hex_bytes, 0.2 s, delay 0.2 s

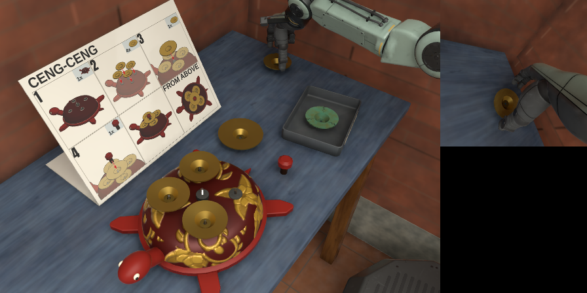R 172 696 1073, 0 100 2, -11 -2 99, 98, tips 19 -3 149, 31 114 150, 8 114 150, -14 48 80. Camera 741, 0 71 70, 100 0 0

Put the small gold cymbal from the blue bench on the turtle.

7E87F4875800800800263800800800800800800800800800800800800
